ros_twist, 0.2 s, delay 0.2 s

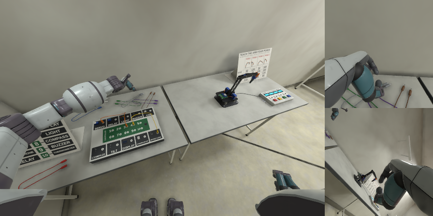R 191 -482 199, 71 -42 -57, 68 23 69, 5, tips 24 40 133, 26 77 136, 9 54 93. L 845 243 140, 31 -47 -82, -83 -56 1, 9, tips 24 -37 133, 26 -79 136, 9 -54 93. Base. Head 0 51. Camera 134 0 740, 63 0 -78, 0 -100 0

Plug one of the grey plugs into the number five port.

right_twist: {linear: {x: 0.000, y: 0.000, z: 0.000}, angular: {x: 0.00, y: 0.00, z: 0.00}}
right_gripper: {position: 0.005}
right_thumb: {thumb_x: 0.000, thumb_y: 0.000, thumb_z: 0.000}
right_index: {index_x: 0.000, index_y: 0.000, index_z: 0.000}
right_middle: {middle_x: 0.000, middle_y: 0.000, middle_z: 0.000}
left_twist: {linear: {x: 0.013, y: -0.004, z: -0.185}, angular: {x: -0.14, y: -0.16, z: 0.56}}
left_gripper: {position: 0.010}
left_thumb: {thumb_x: 0.000, thumb_y: 0.000, thumb_z: 0.000}
left_index: {index_x: 0.000, index_y: 0.000, index_z: 0.000}
left_middle: {middle_x: 0.000, middle_y: 0.000, middle_z: 0.000}
cmd_vel: {linear: {x: 0.000, y: 0.000}, angular: {z: 0.00}}
head: {pan: 0.00, tilt: 0.00}
